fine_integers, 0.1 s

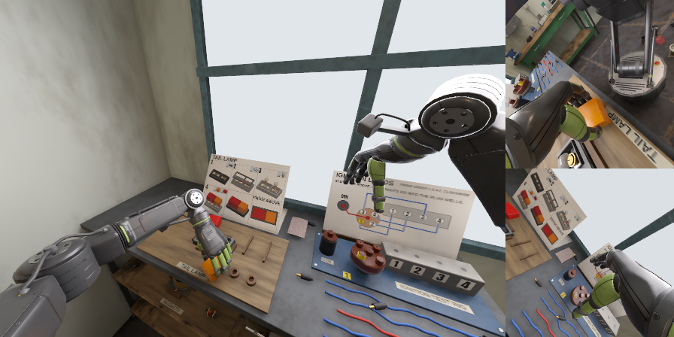R 455 -263 344, 0 0 -100, 100 0 0, 96, tips 15 -12 123, 21 106 124, 4 106 125, -13 107 122, -28 104 102. L 491 127 45, 0 0 -100, 70 71 0, 54, tips 15 -12 124, 21 -81 125, 4 -82 125, -13 -82 122, -28 -83 109. Base. Camera 116 -2 557, 91 -1 -41, -1 -100 0
45462,-26256,34417,-22201,-22187,-2,9600,1494,-1195,12309,2112,10563,12424,394,10617,12530,-1255,10667,12163,-2815,10435,10223,49057,12653,4516,11856,29071,-13,5429,1526,-1216,12419,2090,-8087,12511,365,-8203,12491,-1270,-8218,12164,-2780,-8304,10936,0,0,0

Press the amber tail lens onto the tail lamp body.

45471,-26234,34419,-22208,-22196,-7,9600,1493,-1193,12310,2113,10562,12425,393,10616,12531,-1256,10666,12164,-2815,10434,10224,49060,12628,4919,11856,29072,-15,5317,1531,-1095,12416,2089,-8142,12560,365,-7716,12491,-1270,-7732,12165,-2779,-7854,10936,-5,-4,-2
